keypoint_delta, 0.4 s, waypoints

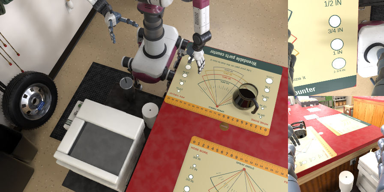R -187 1083 947, 60 7 -80, -80 -5 -60, 126, tips 0 -75 145, 23 74 147, 0 74 147, -23 74 147. L 172 1301 875, -18 98 0, -84 -15 53, 126, tips 0 76 145, 23 -74 147, 0 -74 147, -23 -74 147. Camera 1810, -7 89 46, 100 8 0

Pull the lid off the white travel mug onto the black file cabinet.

R500500500 L353500461502515403507448407t500500500i500500500m500500500r500500500
